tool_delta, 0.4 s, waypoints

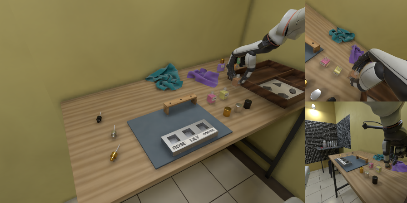R 392 411 757, -1 100 0, -47 0 88, 29, tips 21 42 177, 33 93 178, 9 93 178, -14 60 80, -31 60 72. Camera 513, -2 58 82, 100 3 0

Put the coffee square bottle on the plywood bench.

R497501541499499500485t501510497i499495499m500495498r500500500l501500500
